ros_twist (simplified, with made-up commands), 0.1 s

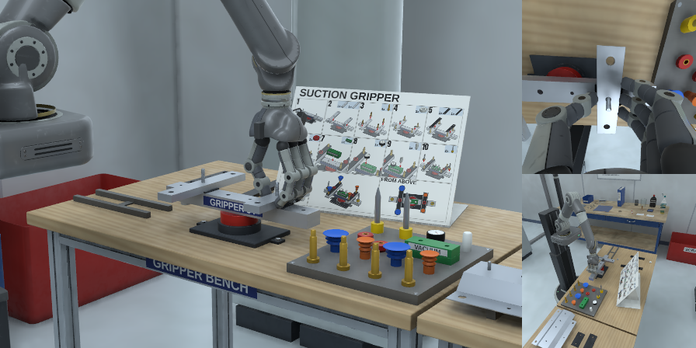R 538 -145 106, 1 -1 -100, 16 -99 1, 34, tips 0 -31 175, 30 27 178, 0 27 178, -30 27 178. Base. Camera -641 -1367 555, 66 71 -24, 73 -68 -1

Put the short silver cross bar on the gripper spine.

twist: {linear: {x: -0.001, y: 0.000, z: -0.004}, angular: {x: 0.00, y: 0.00, z: 0.00}}
gripper: {position: 0.019}
thumb: {thumb_x: 0.000, thumb_y: 0.000, thumb_z: 0.000}
index: {index_x: 0.000, index_y: 0.000, index_z: 0.000}
middle: {middle_x: 0.000, middle_y: 0.000, middle_z: 0.000}
ring: {ring_x: 0.000, ring_y: 0.000, ring_z: 0.000}
cmd_vel: {linear: {x: 0.000, y: 0.000}, angular: {z: 0.00}}
